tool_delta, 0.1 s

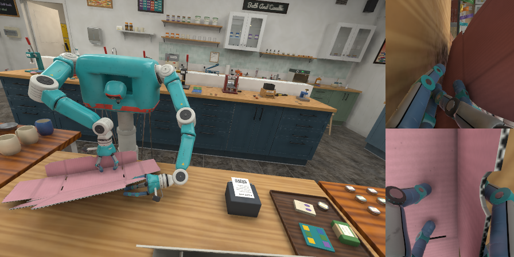R -373 566 712, 1 100 -3, 37 3 93, 66, tips 0 -39 122, 40 0 124, 0 40 123, -39 0 122. L -213 530 535, -96 11 -28, 12 -70 -70, 0, tips 0 -21 113, 17 0 130, 0 -26 132, -16 0 130. Base. Camera 1387, 4 41 91, 100 -9 0

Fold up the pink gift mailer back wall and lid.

R503502516497503499501t500500501i500500500m500499500r497500502 L500503500500500500501t500496496i500500500m500505499r491500501 B500500500
